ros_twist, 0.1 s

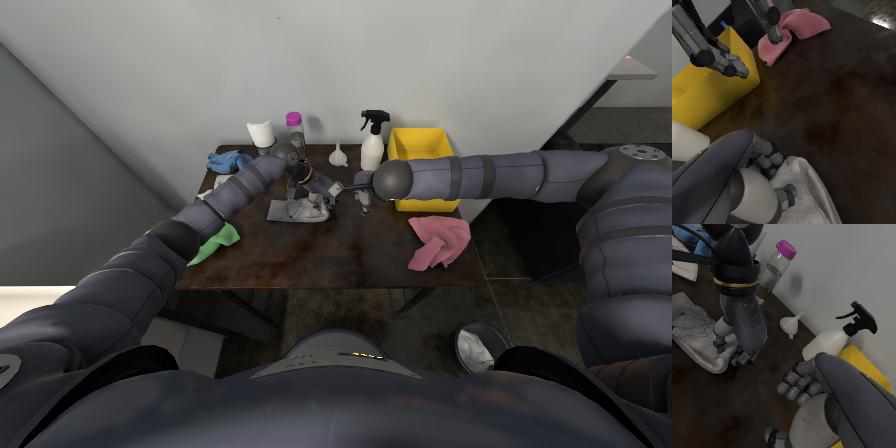R 500 -70 813, 0 0 -100, 99 17 0, 40, tips 15 20 124, 21 74 125, 4 75 125, -13 75 122, -28 77 109. L 559 49 712, -1 13 -99, -11 99 13, 8, tips 16 -40 121, 21 -61 124, 4 -64 124, -13 -61 122, -28 -63 109. Base. Head 0 57. Camera 120 0 1301, 54 0 -84, 0 -100 0

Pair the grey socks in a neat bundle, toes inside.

right_twist: {linear: {x: 0.000, y: 0.000, z: 0.000}, angular: {x: 0.00, y: 0.00, z: 0.00}}
right_gripper: {position: 0.040}
right_thumb: {thumb_x: 0.000, thumb_y: 0.000, thumb_z: 0.000}
right_index: {index_x: 0.000, index_y: 0.000, index_z: 0.000}
right_middle: {middle_x: 0.000, middle_y: 0.000, middle_z: 0.000}
right_ring: {ring_x: 0.000, ring_y: 0.000, ring_z: 0.000}
right_little: {little_x: 0.000, little_y: 0.000, little_z: 0.000}
left_twist: {linear: {x: 0.004, y: 0.014, z: 0.077}, angular: {x: -0.31, y: -0.07, z: -0.12}}
left_gripper: {position: 0.000}
left_thumb: {thumb_x: 0.000, thumb_y: 0.000, thumb_z: 0.000}
left_index: {index_x: 0.000, index_y: 0.000, index_z: 0.000}
left_middle: {middle_x: 0.000, middle_y: 0.000, middle_z: 0.000}
left_ring: {ring_x: 0.000, ring_y: 0.000, ring_z: 0.000}
left_little: {little_x: 0.000, little_y: 0.000, little_z: 0.000}
cmd_vel: {linear: {x: 0.000, y: 0.000}, angular: {z: 0.00}}
head: {pan: 0.00, tilt: 0.00}
